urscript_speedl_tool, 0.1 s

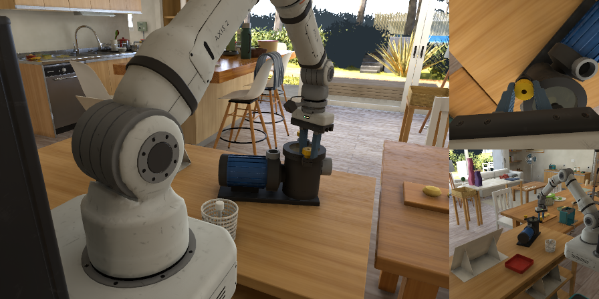R 241 340 865, 0 100 0, -61 0 79, 30. Base. Camera 528, 0 36 93, 100 -1 0

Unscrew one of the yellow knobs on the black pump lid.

speedl(in_tool([0.000, 0.000, 0.000, 0.00, 0.00, 0.00]), a=5)
rq_move(255)
set_base([0.000, 0.000, 0.00])
